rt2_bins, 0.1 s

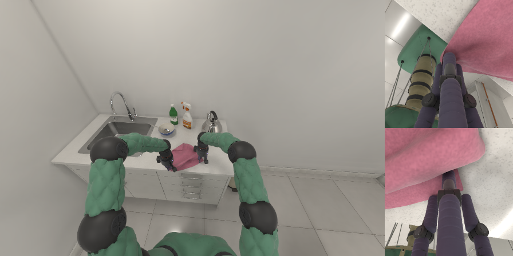R 623 -20 21, 0 0 -100, 75 -66 0, 33. L 521 207 42, 0 0 -100, 94 -35 0, 6. Camera 60 8 856, 74 6 -67, 8 -100 0

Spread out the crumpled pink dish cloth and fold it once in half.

0 129 128 127 128 128 128 173 128 128 128 128 128 128 243
